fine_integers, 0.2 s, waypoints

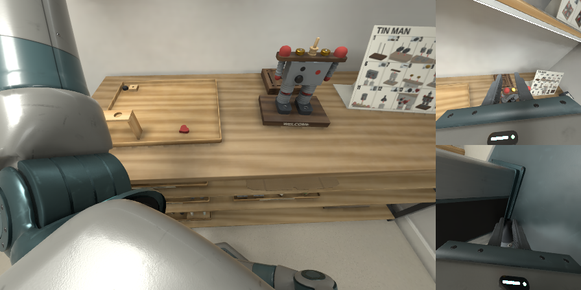R -25 -2 294, -70 -30 -65, 66 9 -74, 23. L 587 265 1279, 87 10 -48, 35 -81 46, 35. Base. Head 36 51. Camera 114 47 1264, 51 37 -78, 59 -81 0
-2534,-195,29395,-15866,-19907,10271,2318,58710,26496,127869,23832,8329,14601,3494,0,0,0,6339,8885

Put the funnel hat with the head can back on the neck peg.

-2566,-193,29385,-15893,-19956,10187,718,58708,26493,127871,23834,8324,14606,3494,16,4,-3,6330,8883
